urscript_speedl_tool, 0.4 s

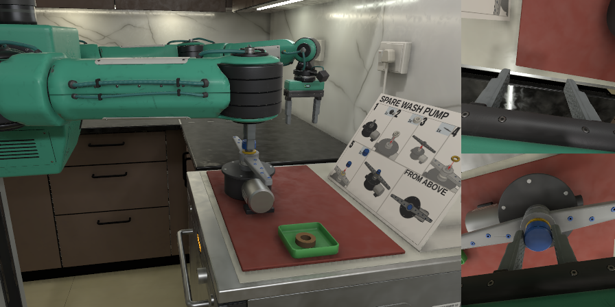R 52 273 939, 0 100 0, -14 0 99, 37. L 222 245 1103, 0 100 0, -98 0 -19, 76. Base. Camera 425, 0 31 95, 100 -1 0

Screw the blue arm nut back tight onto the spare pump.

speedl(in_tool([-0.001, 0.000, 0.001, 0.01, -0.01, 0.61]), a=5) # right
rq_move(193) # right
speedl(in_tool([0.000, 0.000, 0.000, 0.00, 0.00, 0.00]), a=5) # left
rq_move(78) # left
set_base([0.000, 0.000, 0.000])
